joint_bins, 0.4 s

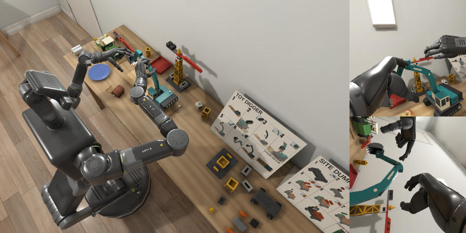R joints 87 23 -88 113 -7 -48 30, 539 98 320, 95 15 -28, -1 90 43, 41, tips 15 19 125, 24 75 126, 7 75 125, -10 40 66, -22 39 60. L joints 14 29 21 126 72 -61 6, 470 251 276, 48 -64 -60, -76 4 -65, 95, tips 15 8 124, 24 -102 125, 6 -102 125, -10 -41 65, -21 -39 59. Torso joints 256. Base. Camera 115 -568 1138, 33 37 -87, 75 -67 0

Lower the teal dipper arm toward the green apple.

128 128 128 128 128 128 128 108 128 128 128 128 128 128 128 128 128 128 128 128 128 128 128 152 136 108 116 126 144 81 253 128 128 128 128 128 128 128 128 128 128 128 128 128 128 128 128 128 128 128
